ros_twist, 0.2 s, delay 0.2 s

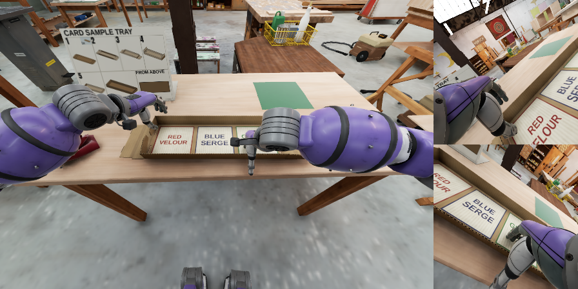R 442 -94 866, -15 0 -99, 99 0 -15, 96, tips 15 -11 123, 21 104 125, 4 107 125, -12 105 122. L 544 219 938, 29 -10 -95, -91 26 -31, 53, tips 15 -12 125, 21 -79 126, 4 -80 125, -12 -80 121. Base. Camera 170 3 1274, 62 3 -78, 4 -100 0

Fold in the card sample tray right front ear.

right_twist: {linear: {x: 0.000, y: 0.000, z: 0.000}, angular: {x: 0.00, y: 0.00, z: 0.00}}
right_gripper: {position: 0.095}
right_thumb: {thumb_x: 0.000, thumb_y: 0.000, thumb_z: 0.000}
right_index: {index_x: 0.000, index_y: 0.000, index_z: 0.000}
right_middle: {middle_x: 0.000, middle_y: 0.000, middle_z: 0.000}
right_ring: {ring_x: 0.000, ring_y: 0.000, ring_z: 0.000}
left_twist: {linear: {x: -0.135, y: -0.083, z: -0.002}, angular: {x: 0.10, y: 0.29, z: 0.27}}
left_gripper: {position: 0.050}
left_thumb: {thumb_x: 0.000, thumb_y: 0.000, thumb_z: 0.000}
left_index: {index_x: 0.000, index_y: 0.000, index_z: 0.000}
left_middle: {middle_x: 0.000, middle_y: 0.000, middle_z: 0.000}
left_ring: {ring_x: 0.000, ring_y: 0.000, ring_z: 0.000}
cmd_vel: {linear: {x: 0.000, y: 0.000}, angular: {z: 0.00}}
